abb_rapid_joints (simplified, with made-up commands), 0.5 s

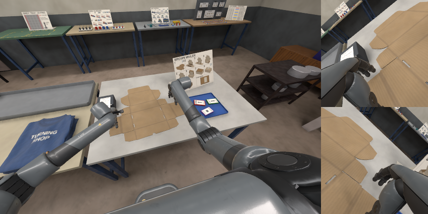R joints 32 14 -4 71 14 -72 4, 681 -267 863, -13 -2 -99, 99 9 -13, 83, tips 17 -3 123, 28 97 125, 6 97 125, -17 96 121. L joints 32 44 -52 98 25 -68 63, 603 170 853, -9 -1 -100, -99 -9 9, 96, tips 17 11 123, 29 -104 124, 6 -104 125, -18 -105 121. Torso joints 707. Base. Head -14 49. Camera 125 -20 1460, 64 -16 -75, -25 -97 0
T_ROB_R: MoveAbsJ [32.0,13.9,-4.3,71.1,14.5,-71.9,3.7], v10, fine, tool0;
T_ROB_R: g_MoveTo 82.9;
T_ROB_R: Set_thumb [16.8,-2.8,123.2];
T_ROB_R: Set_index [28.1,96.6,124.7];
T_ROB_R: Set_middle [5.6,96.6,124.6];
T_ROB_R: Set_ring [-17.0,96.4,121.1];
T_ROB_L: MoveAbsJ [32.4,44.4,-52.3,98.4,24.8,-67.7,62.7], v10, fine, tool0;
T_ROB_L: g_MoveTo 96.0;
T_ROB_L: Set_thumb [16.8,10.7,122.5];
T_ROB_L: Set_index [28.8,-103.7,123.8];
T_ROB_L: Set_middle [5.6,-104.2,124.6];
T_ROB_L: Set_ring [-17.8,-104.5,121.0];
Set_torso [707.4];
Set_base [0.0,0.0,0.0];
Set_head [-14.4,48.8];

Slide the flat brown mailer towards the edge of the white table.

T_ROB_R: MoveAbsJ [32.3,13.8,-4.3,70.5,14.5,-71.5,3.7], v10, fine, tool0;
T_ROB_R: g_MoveTo 83.1;
T_ROB_R: Set_thumb [16.9,-3.2,123.2];
T_ROB_R: Set_index [28.6,96.7,124.7];
T_ROB_R: Set_middle [5.6,96.8,124.6];
T_ROB_R: Set_ring [-17.3,96.2,121.1];
T_ROB_L: MoveAbsJ [32.5,44.3,-52.3,98.2,24.9,-67.6,62.6], v10, fine, tool0;
T_ROB_L: Set_thumb [17.0,10.4,122.3];
T_ROB_L: Set_index [28.9,-103.7,123.8];
T_ROB_L: Set_middle [5.6,-104.3,124.6];
T_ROB_L: Set_ring [-18.0,-104.0,121.0];
Set_base [0.2,0.0,0.0];
